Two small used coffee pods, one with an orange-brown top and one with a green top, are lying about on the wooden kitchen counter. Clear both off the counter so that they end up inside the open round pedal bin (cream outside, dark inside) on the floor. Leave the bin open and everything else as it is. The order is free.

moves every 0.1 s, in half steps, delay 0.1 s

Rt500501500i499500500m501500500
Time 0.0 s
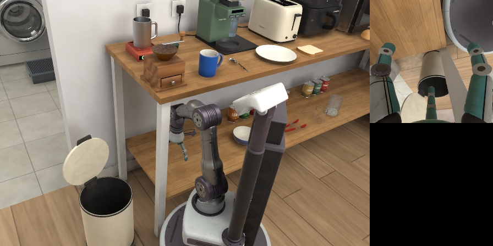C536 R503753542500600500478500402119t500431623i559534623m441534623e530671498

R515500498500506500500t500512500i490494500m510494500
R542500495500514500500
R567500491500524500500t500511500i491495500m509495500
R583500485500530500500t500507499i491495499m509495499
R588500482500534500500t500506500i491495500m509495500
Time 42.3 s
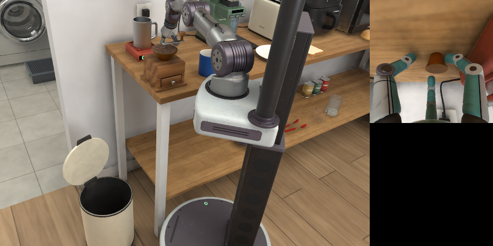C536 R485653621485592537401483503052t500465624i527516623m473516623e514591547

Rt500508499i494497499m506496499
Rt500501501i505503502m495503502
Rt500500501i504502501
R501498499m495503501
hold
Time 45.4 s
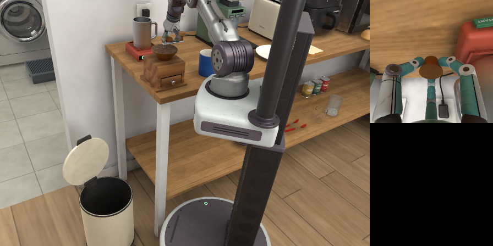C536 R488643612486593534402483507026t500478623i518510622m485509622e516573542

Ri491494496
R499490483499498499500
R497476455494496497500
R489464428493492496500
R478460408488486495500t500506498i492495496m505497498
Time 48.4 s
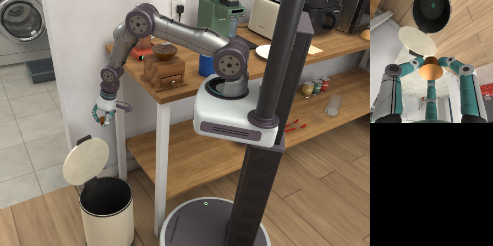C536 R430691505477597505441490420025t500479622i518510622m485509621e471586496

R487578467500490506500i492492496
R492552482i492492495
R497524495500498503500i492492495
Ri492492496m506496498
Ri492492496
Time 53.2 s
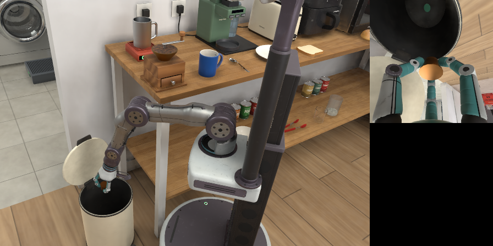C536 R427771498472596505447489416025t500479622i518510622m485509622e468664491

R501530501i492491495m505495497e500530500
R501524501i492491495m505495497e499524499
R501514501i492491496m505496498e499514499
Ri493491496m505496497e499506499
Ri493491496m505496497e499500499
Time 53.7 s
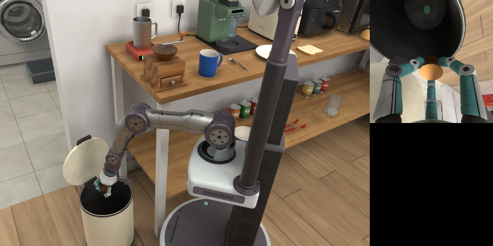C536 R427777498472596505447489416025t500479622i518510622m485509622e468671491

Ri492491496m505496497e499500499
Ri492491496m505496498e499500499
Ri492491496m505496498
R500506503i492491496m504496498
R497534516500504500500i492491496m505496498
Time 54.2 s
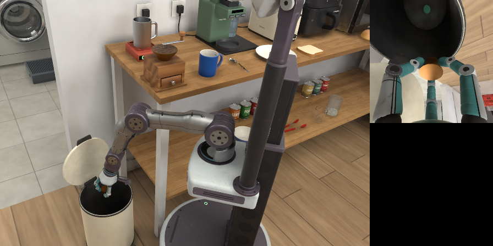C536 R427777498472596505447489416025t500479622i518510622m485509622e468671491

R492564527500506500500i492491496m505496498
R489588533499508501500i492491496m505496498
R487598529500508503500i492491496m505496498
R490588523i492491496m505496498
R494564516t500506497i494494497m503497498
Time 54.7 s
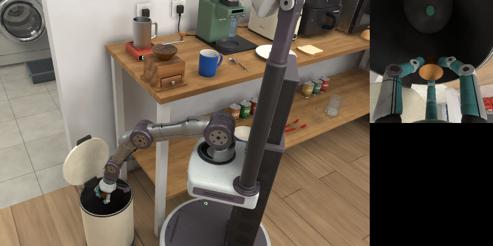C536 R424796504473596506443489419025t500479622i518510622m485509622e471692494

R498534509t500502499i498498499m501499499
Rt500499500i501501500m499501500
Rt500497500i503502500m497502500
Rt500495500i505503500m494503500
Rt500482500i516509500m484510501
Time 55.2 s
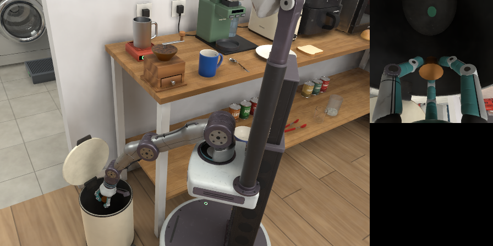C536 R423803506472596506443489419030t500477622i520511622m483510622e478707494

Rt500485501i513508501
Rm488507501
hold
hold
hold
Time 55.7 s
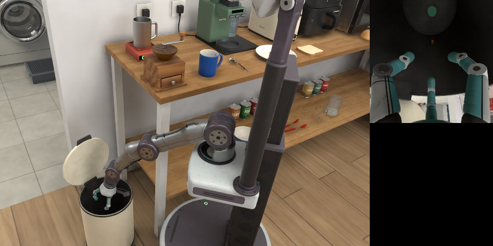C536 R423803506472596506443489419063t500461623i533519623m468519623e478706494

hold
hold
hold
hold
R504470496
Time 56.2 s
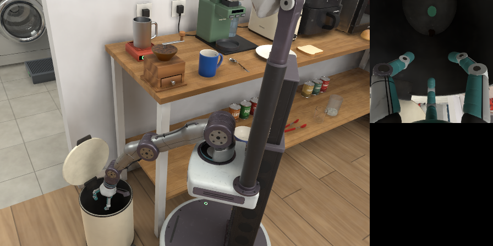C536 R423803506472596506443489419063t500461623i533519623m467519623e478706494

R509438490
R513412482500498497500
R516402479498496496500
R517398475500494494500
R517398472498492493500
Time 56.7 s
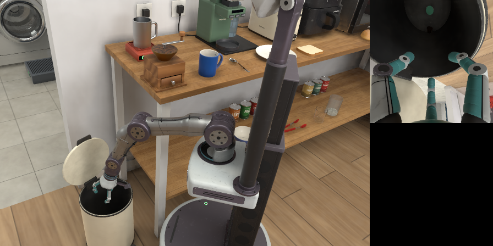C536 R426782501473596505445489418063t500461623i533519623m467519623e468677493

R514400469500492492500
R514400469498494490500
R514398472498494490500
R514400475498494490500
R513414482498496493500
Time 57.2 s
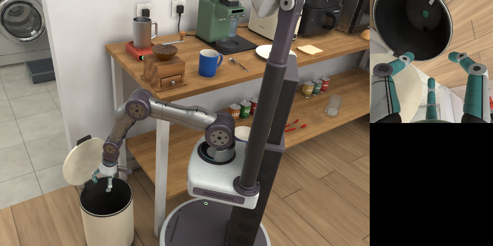C536 R430759495479598503449491415063t500461623i533519623m467519623e469656490

R509434487500498494500
R505462494
hold
hold
hold
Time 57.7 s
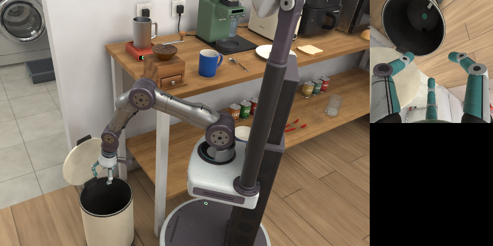C536 R431748492482598502450493414063t500461623i533519623m467519623e472643488

hold
hold
hold
R500498500500500500500
hold
R501500501
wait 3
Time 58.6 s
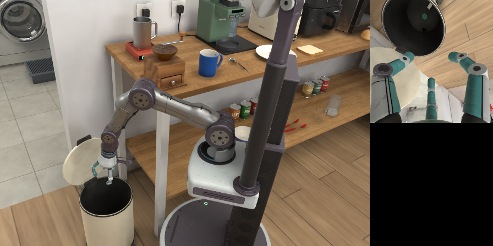C536 R431748492482598502449493414063t500461623i533519623m467519623e472644487

hold
hold
hold
hold
hold
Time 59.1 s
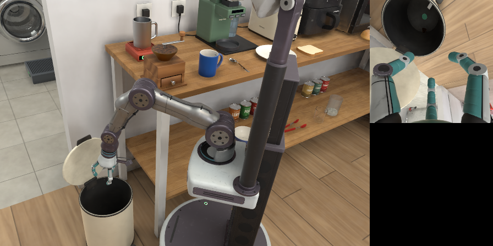C536 R431748492482598502450493414063t500461623i533519623m467519623e472644487

done
